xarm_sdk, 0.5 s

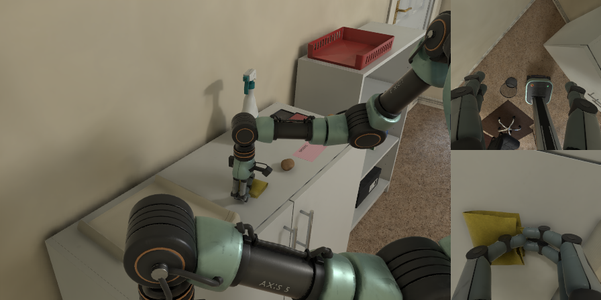R 470 -436 3, -3 -5 -100, 51 86 -5, 0, tips 0 -8 130, 12 4 132, -12 3 132. L 657 237 247, 0 0 -100, 0 -100 0, 126, tips 0 75 145, 12 -74 147, -12 -74 147. Camera 624 555 778, -8 -85 -52, -99 10 0
right.set_servo_cartesian([469.5, -435.8, 2.6, -176.9, -0.1, 149.2])
right.set_gripper_position(0)
right.move_thumb(0.0, -8.0, 130.4)
right.move_index(11.5, 3.8, 132.1)
right.move_middle(-11.5, 2.6, 131.5)
left.set_servo_cartesian([656.6, 237.0, 246.6, -179.9, 0.1, -0.1])
left.set_gripper_position(850)
left.move_thumb(0.0, 75.2, 145.4)
left.move_index(11.5, -74.1, 146.5)
left.move_middle(-11.5, -74.1, 146.5)

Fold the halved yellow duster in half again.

right.set_servo_cartesian([462.2, -441.9, 20.5, -181.0, -0.2, 149.2])
right.move_thumb(0.0, -3.1, 127.9)
right.move_index(11.5, -1.0, 129.6)
right.move_middle(-11.5, -1.8, 129.1)
left.set_servo_cartesian([656.7, 237.0, 246.5, -179.9, 0.1, -0.1])
